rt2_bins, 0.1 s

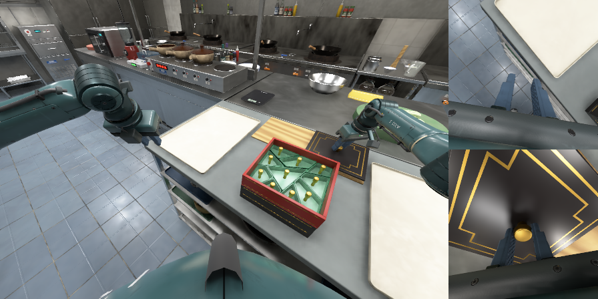R 623 -494 863, 23 4 -97, -16 99 0, 27. L 477 214 1014, 42 -1 -91, 0 -100 1, 27. Base. Head 0 42. Camera 113 0 1308, 74 0 -67, 0 -100 0

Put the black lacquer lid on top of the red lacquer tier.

0 128 128 139 128 128 128 254 128 128 128 128 128 128 193 128 128 128 128 128
